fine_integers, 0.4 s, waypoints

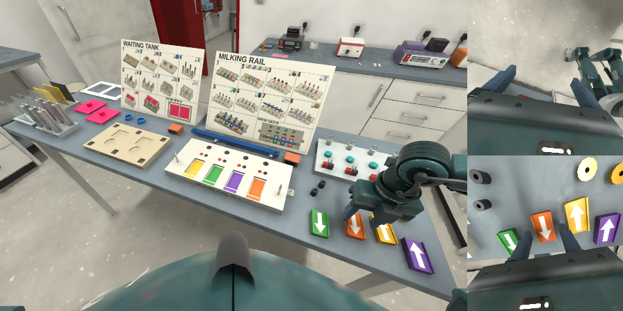R 314 -316 39, 0 0 -100, -30 -95 0, 54. L 217 472 206, 0 0 -100, -19 -98 0, 110. Base. Head 0 45. Camera 110 0 474, 70 0 -71, 0 -100 0
31422,-31646,3932,-31014,4755,13,5367,21711,47160,20573,-31248,3001,60,11000,0,0,0,-16,7914

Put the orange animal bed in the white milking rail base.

31437,-31512,2027,-31012,4741,11,5367,21726,47148,20570,-31247,3023,63,11000,4,0,0,-16,7912
